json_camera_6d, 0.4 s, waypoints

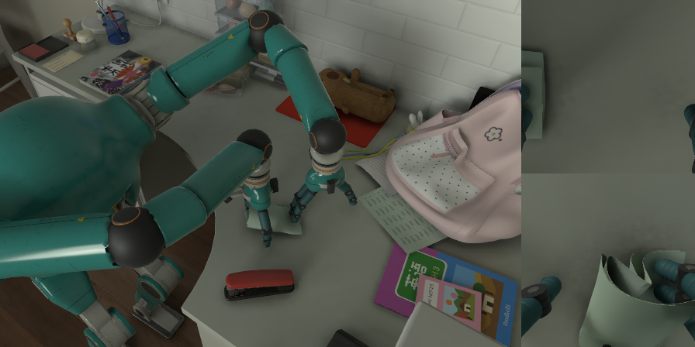R -1 122 993, 6 75 66, -29 -63 73, 80, tips 0 -49 145, 12 47 147, -12 48 146. L 151 81 1017, 7 67 74, 97 -21 10, 126, tips 0 75 145, 12 -73 147, -12 -74 147. Camera 829, -1 -69 -73
{"right": {"position": [-0.001, 0.122, 0.993], "rotation": [-0.956, 0.230, -0.179, -0.287, -0.625, 0.726], "gripper": 0.080, "thumb": [0.000, -0.049, 0.145], "index": [0.012, 0.047, 0.147], "middle": [-0.012, 0.048, 0.146]}, "left": {"position": [0.151, 0.081, 1.017], "rotation": [-0.227, -0.715, 0.662, 0.972, -0.214, 0.102], "gripper": 0.126, "thumb": [0.000, 0.075, 0.145], "index": [0.012, -0.073, 0.147], "middle": [-0.012, -0.074, 0.147]}}

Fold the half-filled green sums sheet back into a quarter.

{"right": {"position": [0.002, 0.135, 0.985], "rotation": [-0.942, 0.260, -0.212, -0.331, -0.608, 0.721], "gripper": 0.079, "thumb": [0.000, -0.049, 0.145], "index": [0.012, 0.046, 0.147], "middle": [-0.012, 0.047, 0.146]}, "left": {"position": [0.151, 0.086, 1.014], "rotation": [-0.275, -0.704, 0.655, 0.959, -0.248, 0.137], "gripper": 0.126, "thumb": [0.000, 0.075, 0.145], "index": [0.012, -0.074, 0.147], "middle": [-0.012, -0.074, 0.147]}}
